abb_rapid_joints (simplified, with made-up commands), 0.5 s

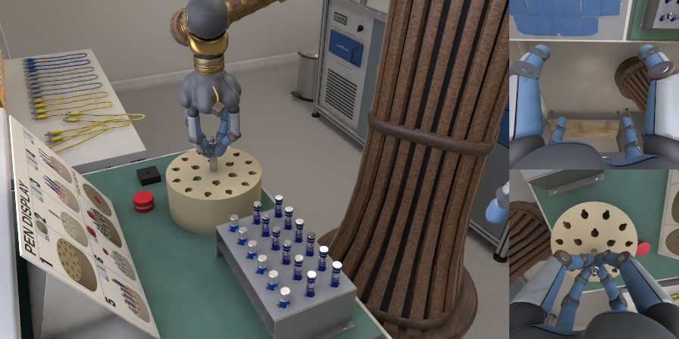R joints 75 62 -84 125 69 -110 138, 533 -359 971, 0 0 -100, -4 -100 0, 11, tips 0 -15 178, 15 0 179, 0 15 178, -15 0 178. L joints 53 101 -88 98 101 -91 148, 701 293 1149, 0 0 -100, 20 -98 0, 195, tips 0 110 179, 110 0 179, 0 -110 179, -110 0 179. Torso joints 359. Camera 1229 142 1482, -72 -41 -56, -50 87 1
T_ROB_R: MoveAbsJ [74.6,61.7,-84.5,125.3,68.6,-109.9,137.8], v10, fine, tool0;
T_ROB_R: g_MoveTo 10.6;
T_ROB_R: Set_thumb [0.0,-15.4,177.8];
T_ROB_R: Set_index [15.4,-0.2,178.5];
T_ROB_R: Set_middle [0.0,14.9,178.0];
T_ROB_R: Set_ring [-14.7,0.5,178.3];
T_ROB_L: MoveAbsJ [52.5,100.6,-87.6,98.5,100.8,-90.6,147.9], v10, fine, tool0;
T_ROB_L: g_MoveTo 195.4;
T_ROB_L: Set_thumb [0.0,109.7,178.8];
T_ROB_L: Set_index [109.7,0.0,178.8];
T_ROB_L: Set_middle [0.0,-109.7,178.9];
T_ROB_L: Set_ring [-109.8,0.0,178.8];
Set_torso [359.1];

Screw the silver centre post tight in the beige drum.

T_ROB_R: MoveAbsJ [74.1,59.6,-83.0,125.3,67.2,-112.1,165.7], v20, fine, tool0;
T_ROB_R: g_MoveTo 12.4;
T_ROB_R: Set_thumb [0.0,-16.5,177.9];
T_ROB_R: Set_index [16.4,-0.3,178.5];
T_ROB_R: Set_middle [0.0,15.9,178.0];
T_ROB_R: Set_ring [-15.8,0.4,178.3];
T_ROB_L: MoveAbsJ [52.5,100.5,-87.6,98.4,100.7,-90.6,147.8], v10, fine, tool0;
